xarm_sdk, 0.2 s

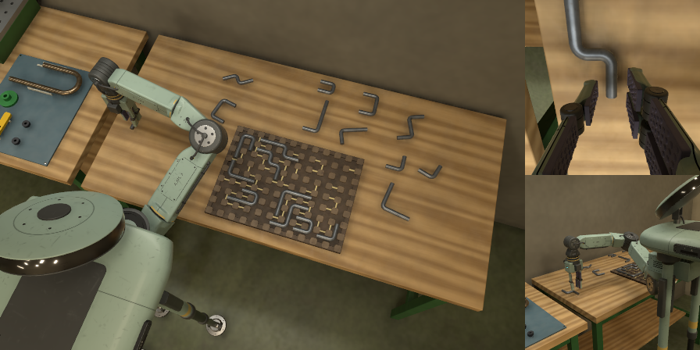R 626 224 49, 0 0 -100, 0 -100 0, 29. Base. Camera 46 -476 1332, 36 15 -92, 30 -95 -3
arm.set_servo_cartesian([626.4, 224.0, 49.4, 179.9, 0.3, 0.2])
arm.set_gripper_position(206)
base.move(0.0, 0.0, 0.0)

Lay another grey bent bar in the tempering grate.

arm.set_servo_cartesian([626.4, 223.9, 48.0, 179.9, 0.2, 0.2])
